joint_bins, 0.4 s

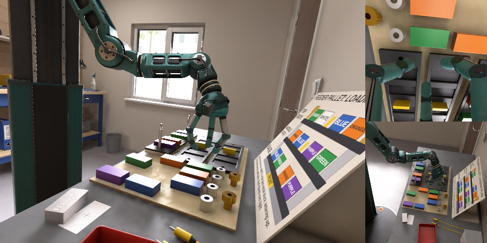R joints -42 25 70 -28 -67 -133, 478 288 74, -1 -1 -100, -100 2 1, 47, tips 0 -31 153, 30 18 153, -26 15 152. Torso joints 827. Base. Camera 799 -158 235, -69 71 -17, 70 71 10

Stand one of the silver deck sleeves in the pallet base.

158 149 88 179 178 40 81 128 128 128 127 127 128 126 129 128 128 128 128 128
